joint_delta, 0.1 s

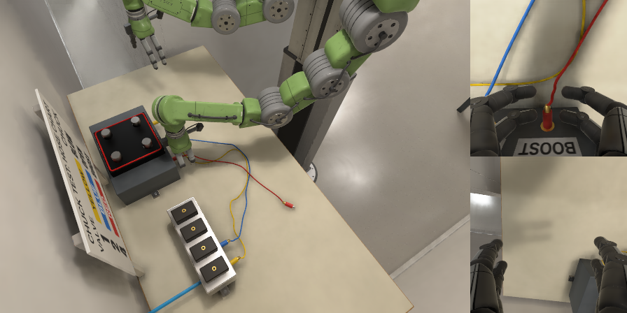R joints 36 -31 95 53 108 161 -18, 377 -416 186, 0 0 -100, 0 100 0, 126, tips 18 -74 147, 18 74 147, -18 74 147, -18 -74 147. L joints -31 21 15 70 130 134 59, 505 -54 39, 0 0 -100, 22 98 1, 31, tips 18 23 131, 18 -23 130, -18 -23 130, -18 23 130. Torso joints 779. Base. Camera 700 440 895, -34 -38 -86, -76 65 1

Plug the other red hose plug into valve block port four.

R500500500500500500500500 L503482533515466558463501t500500500i500500500m500499500r500500500 B500500500
